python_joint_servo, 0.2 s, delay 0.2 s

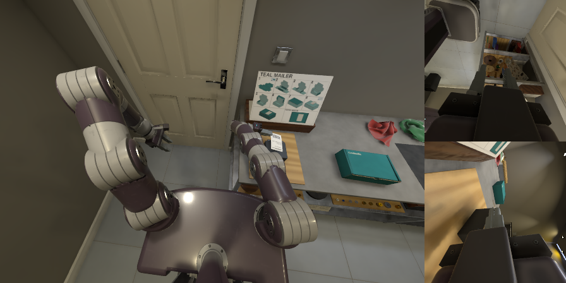R joints -13 98 9 27 107 -92 -135, 566 -292 114, -1 -98 -19, 0 -19 98, 0. L joints 30 25 23 110 38 36 25, 373 276 197, 7 -38 -92, 100 0 8, 40. Torso joints 784. Base. Head 6 58. Camera 12 8 855, 53 5 -85, 10 -99 0
right.servo_j([-0.224, 1.703, 0.158, 0.468, 1.870, -1.610, -2.353])
right.gripper.move(0.000)
left.servo_j([0.525, 0.428, 0.405, 1.925, 0.666, 0.626, 0.441])
left.gripper.move(0.040)
torso.move(0.784)
base.move(0.000, 0.000, 0.000)
head.move(0.104, 1.011)

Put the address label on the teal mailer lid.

right.servo_j([-0.211, 1.452, 0.311, 0.653, 1.771, -1.509, -2.284])
left.servo_j([0.525, 0.427, 0.406, 1.926, 0.666, 0.626, 0.441])
